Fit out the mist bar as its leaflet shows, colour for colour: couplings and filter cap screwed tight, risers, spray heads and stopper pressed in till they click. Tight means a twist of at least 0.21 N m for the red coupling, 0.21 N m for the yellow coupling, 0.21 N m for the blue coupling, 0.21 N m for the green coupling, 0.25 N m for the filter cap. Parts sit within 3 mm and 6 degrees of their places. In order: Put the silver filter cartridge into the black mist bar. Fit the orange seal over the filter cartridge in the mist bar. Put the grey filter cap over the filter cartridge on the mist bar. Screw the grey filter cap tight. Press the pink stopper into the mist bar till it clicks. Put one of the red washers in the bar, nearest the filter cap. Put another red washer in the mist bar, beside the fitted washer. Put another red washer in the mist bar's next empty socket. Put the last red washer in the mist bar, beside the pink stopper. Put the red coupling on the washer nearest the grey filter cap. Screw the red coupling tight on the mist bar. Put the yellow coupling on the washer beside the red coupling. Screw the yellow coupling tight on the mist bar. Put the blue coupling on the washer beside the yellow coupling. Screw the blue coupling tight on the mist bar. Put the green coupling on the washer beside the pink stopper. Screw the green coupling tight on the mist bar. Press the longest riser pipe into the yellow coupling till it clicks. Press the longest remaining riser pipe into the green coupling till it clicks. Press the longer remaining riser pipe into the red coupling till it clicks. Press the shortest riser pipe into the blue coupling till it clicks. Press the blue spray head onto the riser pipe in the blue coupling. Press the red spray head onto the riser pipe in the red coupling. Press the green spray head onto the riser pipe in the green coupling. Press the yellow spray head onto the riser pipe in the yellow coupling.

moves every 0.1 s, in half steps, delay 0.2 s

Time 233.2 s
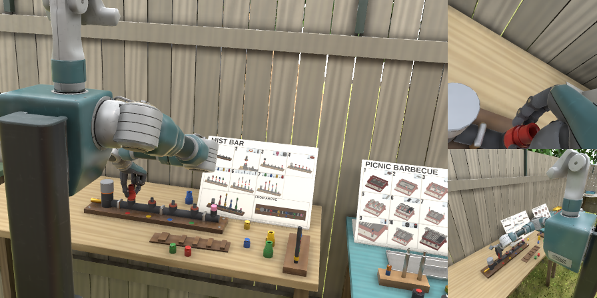C518 R423666628499600500548501587022t515528624i524564625m507567625r489543556l478542551e486608570

R507502499499542497500
R507502499499542497500e464508509
R505502498499542497500e464506509
R505502498499540497500
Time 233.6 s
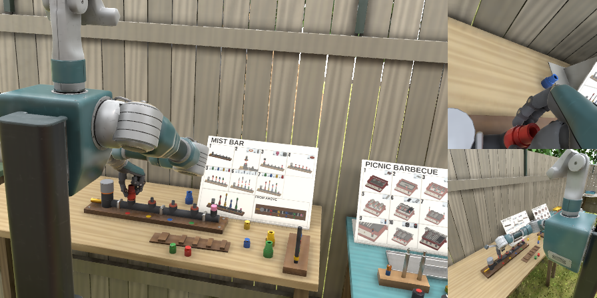C518 R423666629499600500571501570022t515528624i524563625m507567625r489543556l478542551e479612571

R505502498499536497500
R506502496499530497500
R506502496498522499500
R506502496498514499500
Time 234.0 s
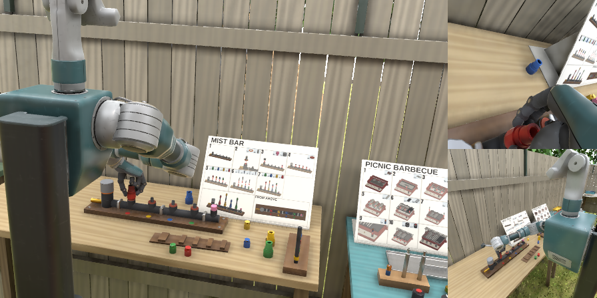C518 R423666629500600500588500548022t514528624i524563625m507567625r489543556l478542551e472613573

hold
hold
Rt501520494i499492497m499492498
Rt500507498i500497499m500497499
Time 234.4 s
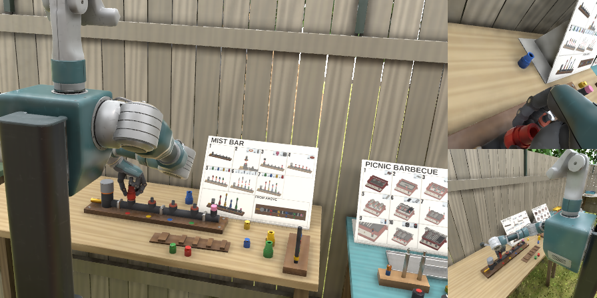C518 R423666629499600500592501538022t514528624i524563625m507567625r489543556l478542551e469614573

Rt500499500i500501500m500501500
Rt500499500i500502500
Rt500499500i500503500m500502500
Rt500499500i500503500m500503500
Rt500496499i500506500m500506500r500499501l500499501
Ri500506500m500504500r500499504l500500503
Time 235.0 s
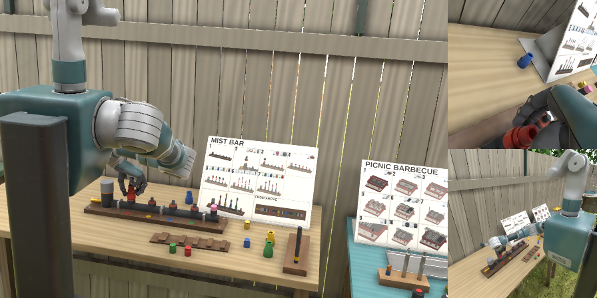C518 R424666629499600500592500538027t515524624i524565625m507568625r489543556l478542551e469614573

Rm500502500l500499504
Rt500500501r500499507l501497504
Rt500501501l501498505
Rr500499505l500500503
